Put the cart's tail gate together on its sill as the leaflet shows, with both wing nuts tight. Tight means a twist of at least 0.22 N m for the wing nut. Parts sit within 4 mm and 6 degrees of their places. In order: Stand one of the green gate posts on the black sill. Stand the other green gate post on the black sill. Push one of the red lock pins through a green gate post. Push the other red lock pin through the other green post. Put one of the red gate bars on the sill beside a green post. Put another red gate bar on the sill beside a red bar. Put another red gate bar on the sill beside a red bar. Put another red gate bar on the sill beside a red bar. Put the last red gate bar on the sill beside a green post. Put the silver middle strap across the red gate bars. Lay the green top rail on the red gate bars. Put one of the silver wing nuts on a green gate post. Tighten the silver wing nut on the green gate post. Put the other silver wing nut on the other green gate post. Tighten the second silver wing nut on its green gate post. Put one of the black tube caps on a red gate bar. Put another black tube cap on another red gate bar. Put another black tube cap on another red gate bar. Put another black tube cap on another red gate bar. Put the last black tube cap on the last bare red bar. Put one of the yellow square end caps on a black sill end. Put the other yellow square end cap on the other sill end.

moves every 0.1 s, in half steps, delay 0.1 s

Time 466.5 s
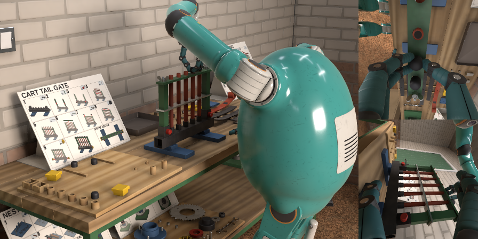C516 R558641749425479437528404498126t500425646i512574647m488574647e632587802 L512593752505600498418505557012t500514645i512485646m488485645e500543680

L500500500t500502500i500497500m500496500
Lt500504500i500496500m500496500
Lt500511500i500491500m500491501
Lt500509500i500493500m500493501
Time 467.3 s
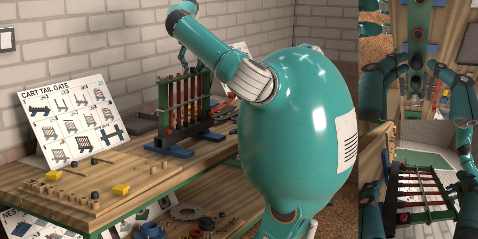C516 R558641749425479437528404498126t500425646i512574647m488574647e632587802 L512593752505600498418505557033t500525646i512475647m488476647e500543679

L500486500i500497500
L502490501
hold
L500500500
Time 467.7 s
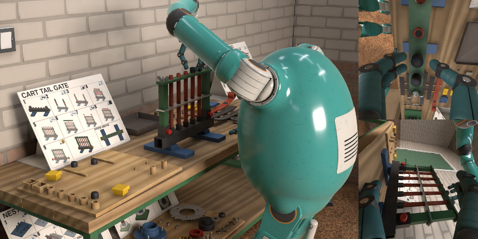C516 R558641749425479437528404498126t500425646i512574647m488574647e632587802 L512591752505600498418505558039t500529646i512472646m488472647e500542680

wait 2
L500496500
L500492500
L501484498
L501476498
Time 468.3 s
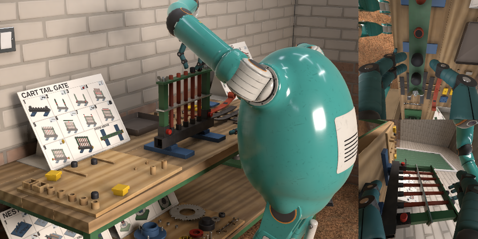C516 R558641749425479437528404498126t500425646i512574647m488574647e632587802 L512590752505600499418505557040t500529646i512472646m488472647e501542680

L496472492
L487474481
L472484459502500501500
L461494440
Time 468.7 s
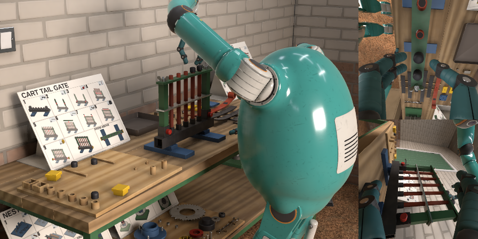C516 R558641749425479437528404498126t500425646i512574647m488574647e632587802 L511585750505600498418505558040t500529646i512472646m488472647e501540678

L454502427500500503500
L452504420
L454502417
L454498417499502502500
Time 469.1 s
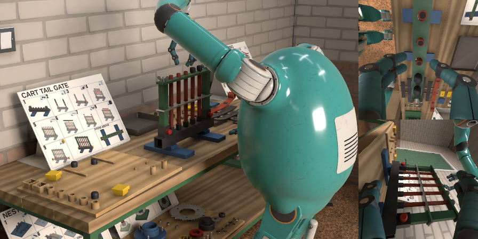C516 R558641749425479437528404498126t500425646i512574647m488574647e632587802 L502584735503600500418503558040t500529646i512472646m488472647e490538662

L453498415
L453500418499500502500
L453500418
L456498421500500503500
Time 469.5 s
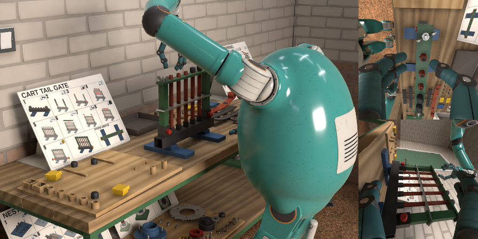C516 R558641749425479437528404498126t500425646i512574647m488574647e632587802 L492584717502600500419502558040t500529646i512472646m488472647e482538644

L456498421e492502418
L455500422
L458508425
L458522427499500502500
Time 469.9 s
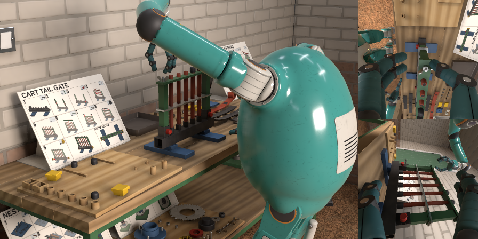C516 R558641749425479437528404498126t500425646i512574647m488574647e632587802 L482584699501600500419500558040t500529646i512472646m488472647e480539626

L459530430
L459536433
L456542431
L457546429
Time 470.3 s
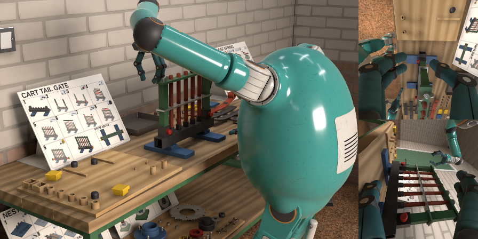C516 R558641749425479437528404498126t500425646i512574647m488574647e632587802 L473590684500600500419500558040t500529646i512472646m488472647e479544610

L462550430
L464550430
L461550427
L461548424
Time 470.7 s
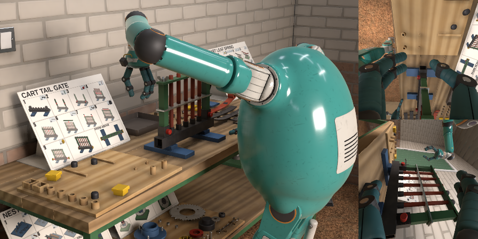C516 R558641749425479437528404498126t500425646i512574647m488574647e632587802 L464601668500600500419500558040t500529646i512472646m488472647e481551596

L461548424
L460546429
L462546430
L462546430
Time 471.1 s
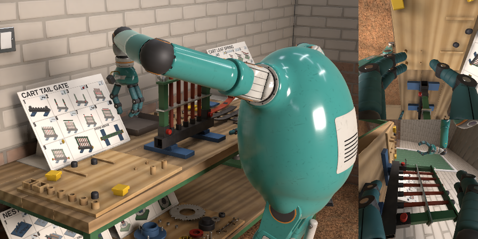C516 R558641749425479437528404498126t500425646i512574647m488574647e632587802 L456611652500600500419500558040t500529646i512472646m488472647e486555584

L465546433
L465546433
L465548433
L465550433
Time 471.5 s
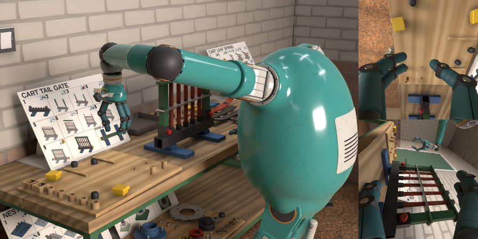C516 R558641749425479437528404498126t500425646i512574647m488574647e632587802 L448621637500600500419500558040t500529646i512472646m488472647e491558576

L463550434
L466548437
L472546449
L478544461
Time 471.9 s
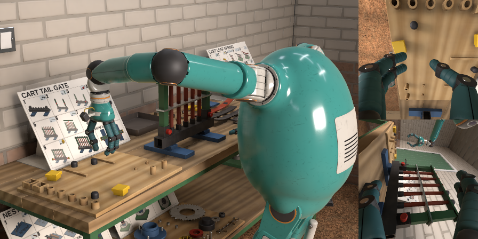C516 R558641749425479437528404498126t500425646i512574647m488574647e632587802 L440632622500600500419500558040t500529646i512472646m488472647e494560573

L483542473
L486542479
L492544481
L494544482
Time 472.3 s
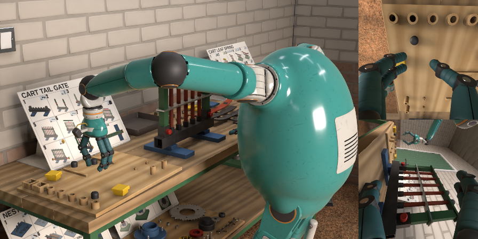C516 R558641749425479437528404498126t500425646i512574647m488574647e632587802 L436642615500600500419500558040t500529646i512472646m488472647e493562573

L493542484e492502506
L493538484
L493528487
L498520490
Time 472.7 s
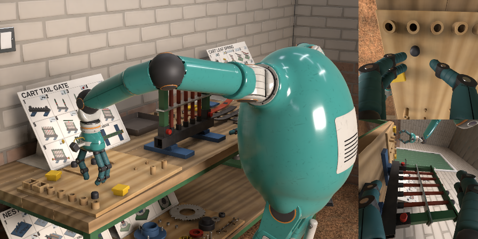C516 R558641749425479437528404498126t500425646i512574647m488574647e632587802 L434651612500600500419500558040t500529646i512472646m488472647e492563574

L498508496
hold
L500500500
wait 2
L502502501
L503504500t500499500m500501500
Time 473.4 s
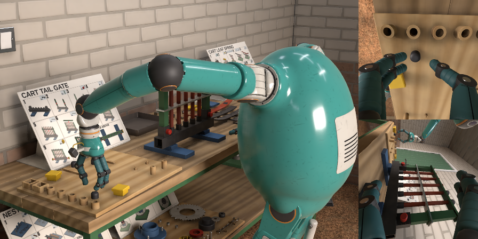C516 R558641749425479437528404498126t500425646i512574647m488574647e632587802 L434654610500600500419500558040t500529646i512472646m488472647e491563574

L504508501
L504512501
L504512501i500501500
L503510500
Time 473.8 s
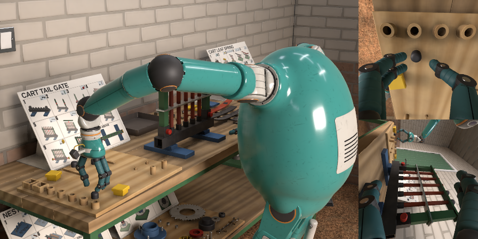C516 R558641749425479437528404498126t500425646i512574647m488574647e632587802 L435655611500600500419500558039t500528646i512472646m488473647e491564574

L502510501
L502510501
L504510501
L504510501
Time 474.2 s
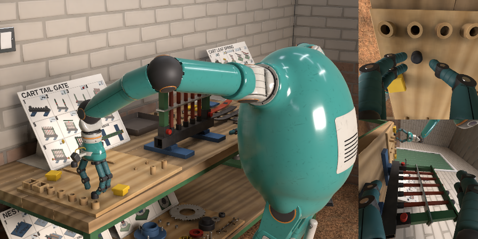C516 R558641749425479437528404498126t500425646i512574647m488574647e632587802 L435658611500600500419500558038t500528646i512473646m488473647e490564574

L502510501
L500508500t500499500
L501508498i500501500m500501500
L501510498
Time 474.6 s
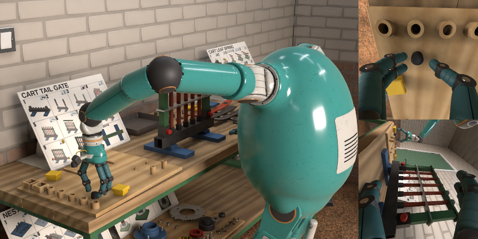C516 R558641749425479437528404498126t500425646i512574647m488574647e632587802 L436660611500600500419500558038t500528646i512473646m488473647e490565575

L500508500
L502504501
L502502501
hold
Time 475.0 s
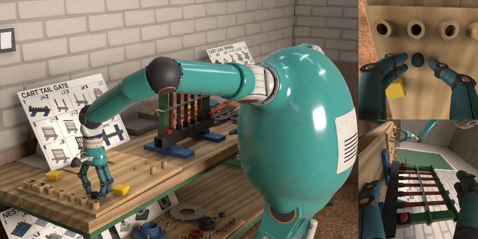C516 R558641749425479437528404498126t500425646i512574647m488574647e632587802 L436661611500600500419500558036t500527646i512474646m488474647e490565575

hold
Lt500495500i500504500m500504500
Lt500494500i500505500m500505500
Lm500505500
Lt500494500i500505500m500505500
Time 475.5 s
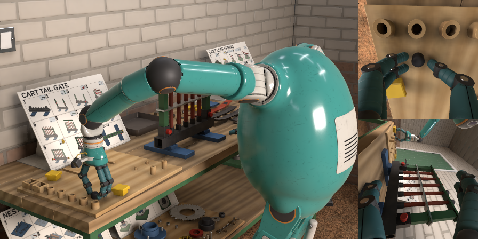C516 R558641749425479437528404498126t500425646i512574647m488574647e632587802 L436661611500600500419500558030t500524646i512476646m488476647e490565575

Lt500494500i500505500m500505500
Lt500494500m500505500
Lt500494500i500505500m500505500
Lt500499500i500499500m500505500
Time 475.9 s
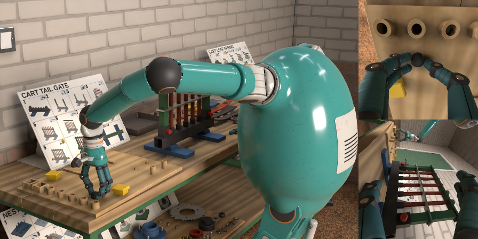C516 R558641749425479437528404498126t500425646i512574647m488574647e632587802 L436661611500600500419500558019t500517646i512481647m488482647e490565575

Li500500499m500505500
Li500500499m500505500
Li500501500m500505500
Li500500501m500505500
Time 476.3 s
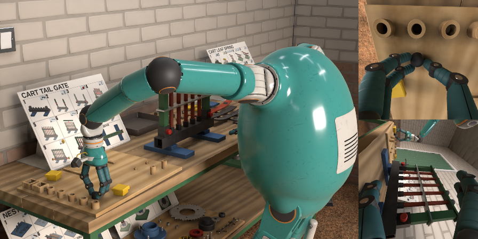C516 R558641749425479437528404498126t500425646i512574647m488574647e632587802 L436661611500600500419500558016t500517646i512480646m488487647e490565575

Lm500505500
Lt500493497i500504498m500504498
Lt500489496i500507497m500505497
hold
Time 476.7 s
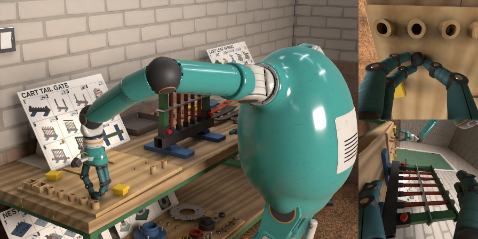C516 R558641749425479437528404498126t500425646i512574647m488574647e632587802 L436661611500600500419500558013t500516646i512480647m488492647e490565575

L501500498t500490496i500509497m500504498
Lt500490496i500512496m500504498
Lt500490496i500513496
Lt500489495i500514495
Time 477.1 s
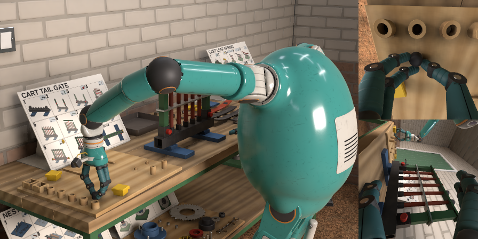C516 R558641749425479437528404498126t500425646i512574647m488574647e632587802 L436661611500600500419500558008t500512644i512480647m488496644e490565575

Lm500501500
L500498500t500490496i500515495
L499494502
L497490500t500492497i500514496m500498502
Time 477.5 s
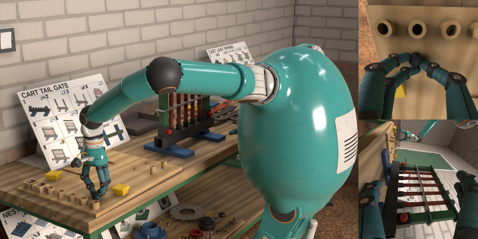C516 R558641749425479437528404498126t500425646i512574647m488574647e632587802 L436661611500600500419500558006t500512644i512480647m488497643e490565575

L497486500t500490496i500515495m500499501
L497480500
L500474500i500517495m500501500
L503468505i500517494
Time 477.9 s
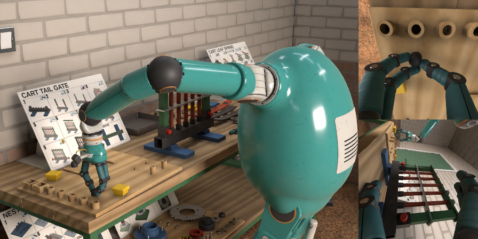C516 R558641749425479437528404498126t500425646i512574647m488574647e632587802 L435658611500600500419500558006t500511644i512479647m488497644e491564574

L507462511
L509456520
L516448531t500492497i500514495m500497501
L521440540t500494498i500513496m500495502
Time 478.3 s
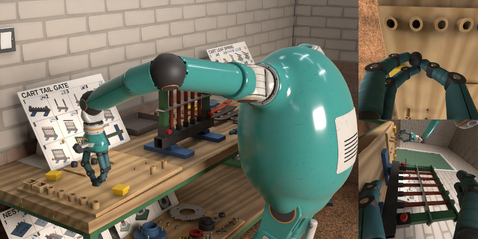C516 R558641749425479437528404498126t500425646i512574647m488574647e632587802 L437650613500600500419500558005t500511644i512480647m488498644e493562573

L526438547501498498500
L529436550t500492497i500514495m500497501
L530434552t500493497i500512496
L530432555t500492496i500513495m500501499
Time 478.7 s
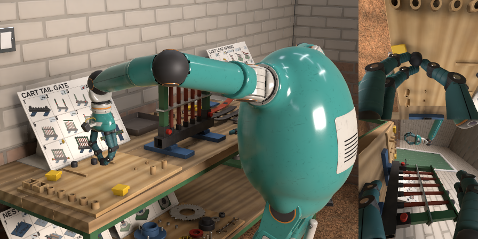C516 R558641749425479437528404498126t500425646i512574647m488574647e632587802 L442636623500600500418500557007t500512645i512480647m488495645e494560572

L530430558t500490495i500515494m500502499
L529430557t500488495i500517494m500503499
L529432557t500489496i500516495m500501500
L531438556t500489495
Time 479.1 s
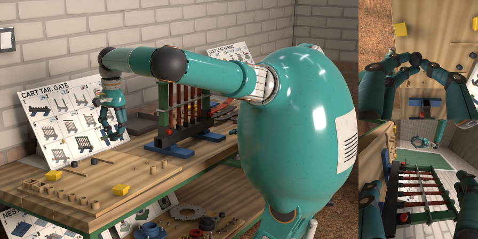C516 R558641749425479437528404498126t500425646i512574647m488574647e632587802 L449621635500600500418500557006t500512645i512480646m488496645e493558575

L532444559i500516494e482482532
L531450564
L530454568i500517494
L530462571
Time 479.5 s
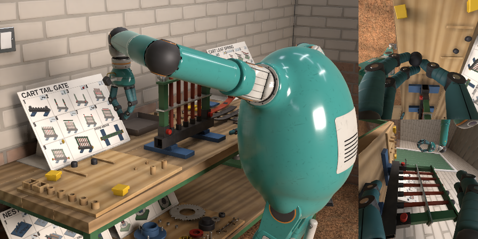C516 R558641749425479437528404498126t500425646i512574647m488574647e632587802 L455608648500600500418500557005t500511644i512480647m488497645e489554581

L533464573
L537462572e479476555
L538460570
L537458572
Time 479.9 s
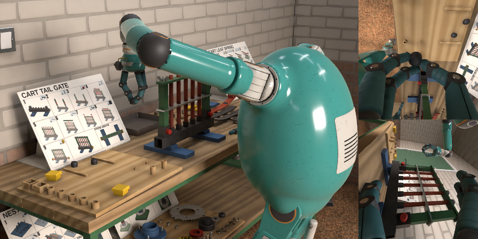C516 R558641749425479438528404498126t500425646i512574647m488574647e632587802 L463600664500600500418500557005t500511644i512480647m488497645e483550592

L533454576
L534462579m500499501
L535464577
L537466574
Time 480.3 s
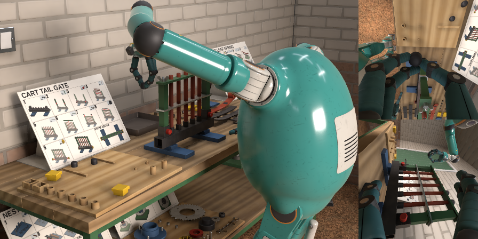C516 R558641749425479437528404498126t500425646i512574647m488574647e632587803 L470591680500600500418500557005t500511644i512480647m488497645e479545607

L539470573e503474569
L540478574
L541486577
L541496580
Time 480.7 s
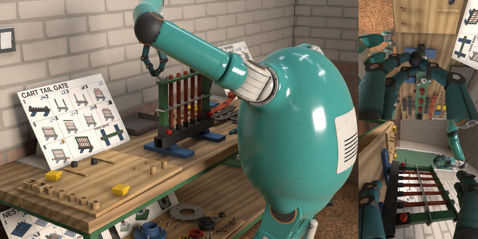C516 R558641749425479437528404498126t500425646i512574647m488574647e632587802 L479584697500600500418500557005t500511644i512480647m488497645e479540623

L544498579
L544498579t500491496i500518493
L541498580
L542498581
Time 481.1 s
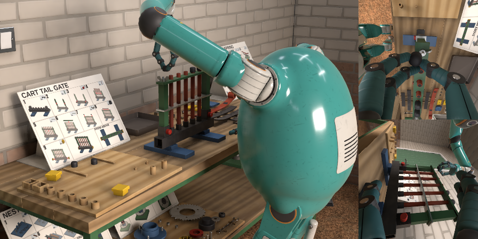C516 R558641749425479437528404498126t500425646i512574647m488574647e632587802 L488583714500600500418500557005t500511644i512480647m488497645e482538641

L545500578e532490578
L543502571
L539502563
L530502552
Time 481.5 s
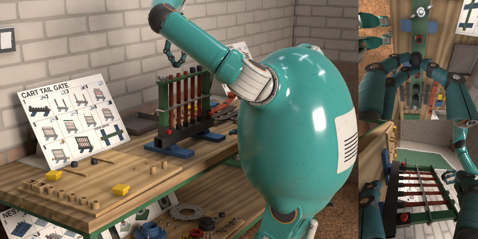C516 R558641749425479437528404499126t500425646i512574647m488574647e632587803 L498583731500600500418500557005t500511644i512480647m488497645e488537658

L521506538
L514508527
L510510519
L507510513m500498501
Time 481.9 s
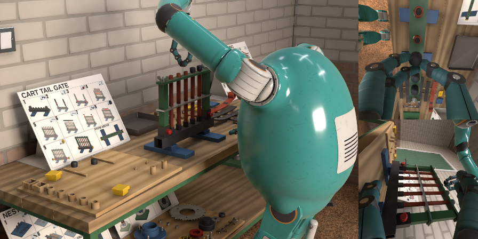C516 R558641749425479437528404498126t500425646i512574647m488574647e632587802 L503584740500600500418500557005t500511644i512480647m488497645e493538667

L505510509
hold
L499502502
hold
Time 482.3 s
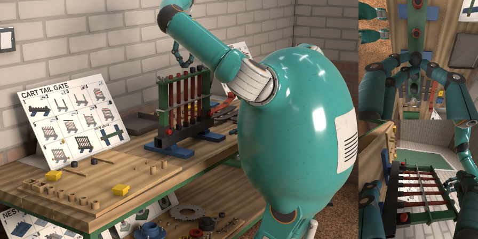C516 R558641749425479437528404498126t500425646i512574647m488574647e632587803 L504586742500600500418500557005t500511644i512480647m488497645e494539669

hold
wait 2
L502502501498500499500
L502504501
L502506504500500497500
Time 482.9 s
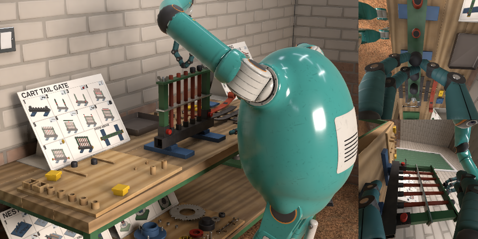C516 R558641749425479437528404498126t500425646i512574647m488574647e632587803 L504586743501600500418501557005t500511644i512480647m488497645e494539669

L502506504498500496500
L502506504498500496500
L502506504498500496500
L503506505
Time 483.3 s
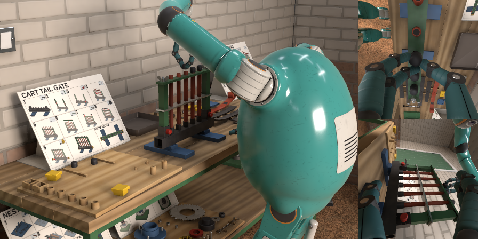C516 R558641749425479437528404498126t500425646i512574647m488574647e632587803 L504588743503600499418503557005t500511644i512480647m488497645e494540671

L502506504500500497500
L503506503500500497500
hold
hold
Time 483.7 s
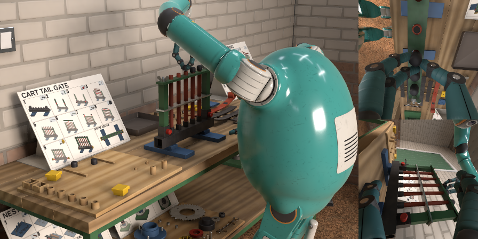C516 R558641749425479437528404498126t500425646i512574647m488574647e632587803 L505589744506600498418506557005t500511644i512480647m488497645e494541672

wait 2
L501500498
L501502498
hold
L500502500
L499504502
